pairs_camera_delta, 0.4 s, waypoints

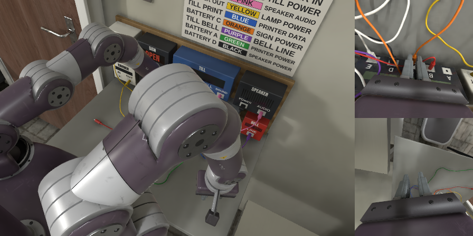R 89 208 726, -5 51 86, -100 -9 -1, 24. L -56 -74 1129, 12 35 93, -88 -40 26, 11. Base. Camera 896, 6 -63 -78

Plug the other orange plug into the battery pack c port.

R: position x=+0 y=+0 z=-1 | L: position x=+5 y=-7 z=+7 rotation rx=-0.1 ry=+0.0 rz=-0.1 grip=-11 | base forward=+0 left=+0 turn_left=+0.0
